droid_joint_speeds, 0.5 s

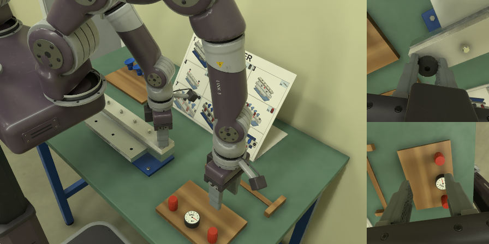R joints 64 36 36 98 0 10 -154, 210 -495 173, 0 0 -100, -100 0 0, 50. L joints -63 54 35 59 0 32 -154, 267 -224 135, 0 0 -100, 60 80 0, 29. Torso joints 939. Base. Camera -219 -786 838, 54 53 -65, 70 -71 0

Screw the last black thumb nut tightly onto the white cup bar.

[0.00, 0.00, 0.00, 0.00, 0.00, 0.00, 0.00, 0.47, 0.00, 0.00, 0.00, 0.00, 0.00, 0.00, -0.25, 0.54, 0.000, 0.000, 0.000, 0.000]
